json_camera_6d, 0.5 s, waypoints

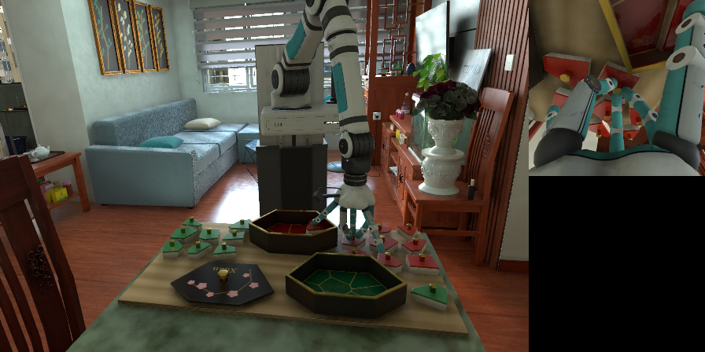R 244 159 967, 4 95 31, 75 -23 62, 11, tips 0 -13 147, 108 -35 134, 8 11 147, -8 11 147, -107 -35 134. Base. Camera 514, -5 -95 -31
{"arm": {"position": [0.244, 0.159, 0.967], "rotation": [-0.661, -0.208, 0.721, 0.750, -0.235, 0.619], "gripper": 0.011, "thumb": [0.000, -0.013, 0.147], "index": [0.108, -0.035, 0.134], "middle": [0.008, 0.011, 0.147], "ring": [-0.008, 0.011, 0.147], "little": [-0.107, -0.035, 0.134]}, "base": [0.000, 0.000, 0.000]}

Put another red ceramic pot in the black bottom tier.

{"arm": {"position": [0.238, 0.102, 0.950], "rotation": [-0.593, -0.228, 0.772, 0.804, -0.215, 0.554], "gripper": 0.000, "thumb": [0.000, -0.008, 0.145], "index": [0.106, -0.035, 0.134], "middle": [0.006, 0.009, 0.145], "ring": [-0.007, 0.008, 0.145], "little": [-0.102, -0.033, 0.137]}, "base": [0.000, 0.000, 0.000]}
